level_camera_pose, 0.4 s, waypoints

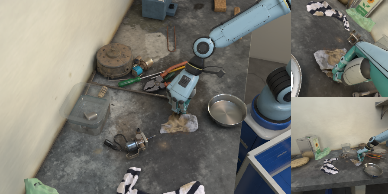R 138 954 733, 0 100 0, -66 0 -75, 0, tips 18 46 149, 28 57 149, 8 59 150, -12 49 72, -25 48 65. Camera 1826, 0 77 64, 100 1 0
R534739433500600500434500425000t500500500i500500500m500500500r500500500l500500500

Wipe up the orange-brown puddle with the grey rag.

R532739438500600500434500425000t500508498i499498500m500495498l500500499
